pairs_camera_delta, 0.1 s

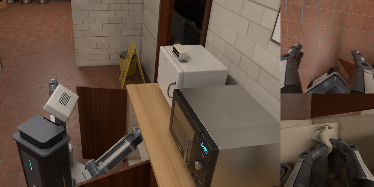R 24 287 2060, -16 29 94, -13 -95 27, 0, tips 0 -3 144, 12 12 147, -12 10 145. L -743 95 2396, -9 75 66, 96 -11 26, 126, tips 0 74 145, 12 -73 147, -12 -73 146. Camera 1896, 4 -86 -50

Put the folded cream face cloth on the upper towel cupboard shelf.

R: position x=+5 y=+20 z=-8 rotation rx=-5.1 ry=+0.7 rz=-1.6 thumb thumb_x=+0 thumb_y=+30 thumb_z=-21 index index_x=+0 index_y=-26 index_z=-14 middle middle_x=+0 middle_y=-23 middle_z=-12 | L: position x=+0 y=+0 z=+0
